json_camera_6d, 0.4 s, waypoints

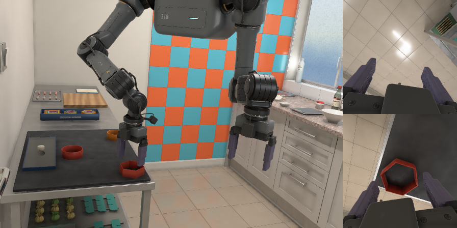R -145 156 1121, -10 96 26, -78 -23 58, 91. L 218 129 889, -9 96 26, -79 -23 57, 94. Base. Camera 524, 9 -96 -26
{"right": {"position": [-0.145, 0.156, 1.121], "rotation": [-0.616, 0.144, -0.774, -0.781, -0.235, 0.578], "gripper": 0.091}, "left": {"position": [0.218, 0.129, 0.889], "rotation": [-0.607, 0.153, -0.780, -0.790, -0.226, 0.570], "gripper": 0.094}, "base": [0.000, 0.000, 0.000]}

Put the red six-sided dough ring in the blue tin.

{"right": {"position": [-0.146, 0.187, 1.129], "rotation": [-0.617, 0.148, -0.773, -0.782, -0.227, 0.580], "gripper": 0.091}, "left": {"position": [0.218, 0.129, 0.889], "rotation": [-0.607, 0.153, -0.780, -0.790, -0.227, 0.570], "gripper": 0.094}, "base": [0.000, 0.000, 0.000]}
